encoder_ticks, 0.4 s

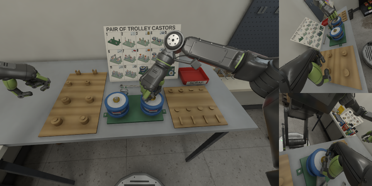R joints 91 29 -88 87 127 -83 -77, 417 -51 107, -1 1 -100, -68 73 1, 10, tips 17 29 106, 18 65 108, 7 43 74, -10 41 66, -22 39 60. L joints 71 89 -55 107 117 -74 -38, 388 370 167, 1 0 -100, -56 83 -1, 13, tips 18 -27 106, 17 -67 107, 6 -44 75, -10 -40 66, -22 -39 59. Torso joints 380. Base. Head 0 48. Camera 101 2 489, 67 0 -75, 0 -100 0
3085,2381,1051,3041,3496,1101,1176,10,17,29,106,18,65,108,7,43,74,-10,41,66,-22,39,60,2855,3062,1420,3270,3376,1201,1620,13,18,-27,106,17,-67,107,6,-44,75,-10,-40,66,-22,-39,59,380,0,0,2048,2049,2595

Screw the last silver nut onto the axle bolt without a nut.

3130,2207,986,2888,3498,816,703,10,17,29,106,17,66,108,7,43,74,-10,41,66,-21,39,60,2857,3063,1422,3272,3376,1199,1622,13,18,-27,106,17,-67,107,6,-44,75,-10,-40,65,-22,-39,60,379,0,0,2048,2051,2594
